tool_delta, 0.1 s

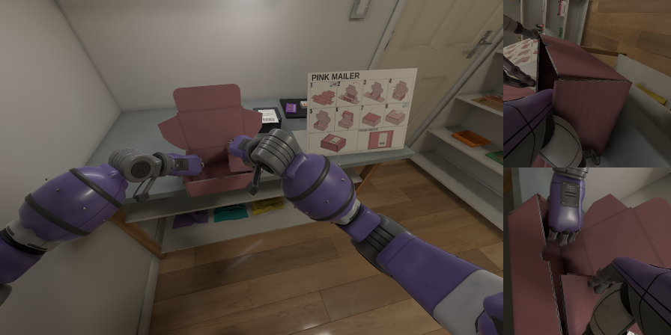R -16 367 389, 15 87 47, -79 -18 59, 95, tips 15 -7 125, 21 104 124, 4 102 126, -12 103 122. L -210 430 411, -21 72 66, -98 -11 -18, 3, tips 16 -32 123, 22 -51 124, 3 -50 124, -12 -48 121. Base. Head -11 46. Camera 1231, 0 72 70, 100 0 0

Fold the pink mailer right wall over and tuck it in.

R496504505494498491494t500509501i500491502m500499500r500496500 L509499509500501501497t503467484i498517491m501506496r501503499 B500500500
